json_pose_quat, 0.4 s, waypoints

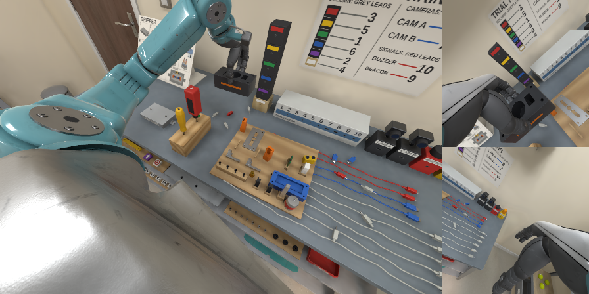R 369 -448 405, 0 0 -100, 100 0 0, 96, tips 15 -12 123, 21 106 124, 4 106 125. L 488 376 291, 1 0 -100, -97 -24 -1, 52, tips 16 -12 125, 21 -78 125, 4 -78 126. Base. Head 45 52. Camera 98 53 570, 43 43 -79, 71 -71 0
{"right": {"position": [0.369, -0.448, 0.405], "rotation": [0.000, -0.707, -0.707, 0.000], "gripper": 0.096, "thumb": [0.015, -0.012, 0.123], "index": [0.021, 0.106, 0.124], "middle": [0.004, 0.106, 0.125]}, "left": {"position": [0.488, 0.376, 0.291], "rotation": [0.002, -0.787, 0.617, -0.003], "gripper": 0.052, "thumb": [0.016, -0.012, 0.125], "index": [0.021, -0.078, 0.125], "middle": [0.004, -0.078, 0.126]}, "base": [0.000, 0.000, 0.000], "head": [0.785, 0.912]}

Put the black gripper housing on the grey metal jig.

{"right": {"position": [0.369, -0.449, 0.405]}, "left": {"position": [0.445, 0.469, 0.293], "rotation": [-0.003, -0.787, 0.617, 0.002], "gripper": 0.037, "thumb": [0.017, -0.045, 0.118], "index": [0.020, -0.057, 0.121], "middle": [0.004, -0.066, 0.123]}}
